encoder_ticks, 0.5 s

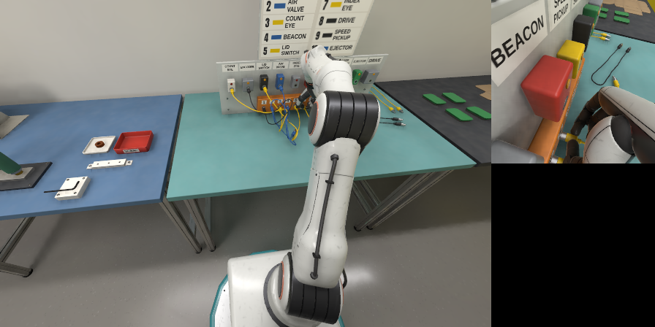R joints 17 32 69 -36 67 75, 775 -250 886, 39 27 -88, -5 -95 -31, 0, tips 23 52 154, 26 81 156, 9 64 90, -15 60 80, -31 59 72. Torso joints 322. Base. Head -8 49. Camera 19 145 1386, 65 -9 -75, -14 -99 0
2245,2411,2835,1634,2814,2897,0,23,52,154,26,81,156,9,64,90,-15,60,80,-31,59,72,322,0,0,2048,1960,2601

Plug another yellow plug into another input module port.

2243,2424,2815,1631,2823,2893,0,26,68,147,29,65,148,9,64,90,-15,61,80,-30,59,72,322,0,0,2048,1961,2601
